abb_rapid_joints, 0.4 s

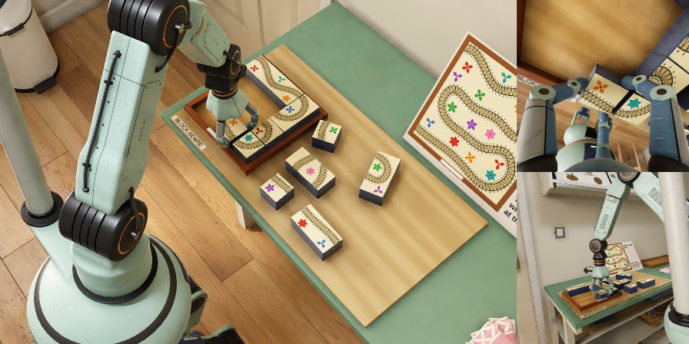R joints -24 25 122 -9 25 122, 357 168 55, 1 0 -100, 0 -100 0, 59, tips 0 -34 146, 33 20 146, -33 20 146. Torso joints 265. Base. Camera -105 -651 1345, 28 45 -85, 78 -62 -7
MoveAbsJ [-24.0,25.4,121.6,-8.7,25.1,121.5], vmax, fine, tool0;
g_MoveTo 58.6;
Set_thumb [0.0,-34.3,145.9];
Set_index [33.0,20.2,146.3];
Set_middle [-33.3,20.3,146.0];
Set_torso [265.4];
Set_base [0.0,0.0,0.0];

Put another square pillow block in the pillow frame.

MoveAbsJ [-24.0,25.4,121.7,-8.8,25.0,121.7], vmax, fine, tool0;
g_MoveTo 65.4;
Set_thumb [0.0,-38.9,146.2];
Set_index [36.9,22.4,146.5];
Set_middle [-36.8,22.5,146.1];
Set_base [-0.2,0.2,0.0];
